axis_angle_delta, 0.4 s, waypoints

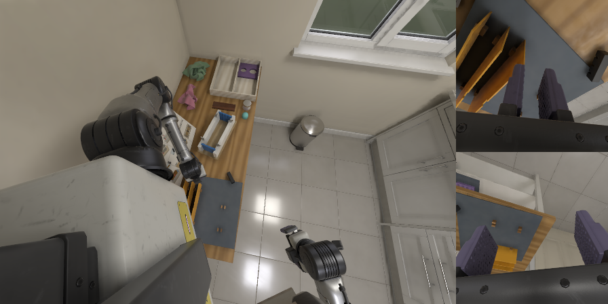R 357 -130 1190, 0 0 -100, 0 -100 0, 94. L 88 264 1009, 0 0 -100, 100 4 0, 20. Base. Head 70 69. Camera 179 52 1807, 12 34 -93, 94 -34 0

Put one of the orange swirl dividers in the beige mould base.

right position: 0.0 0.0 0.0
left position: -6.8 -11.7 -1.2; rotation: 0.01 0.01 -1.00 29.3
base: 0.0 0.0 0.0
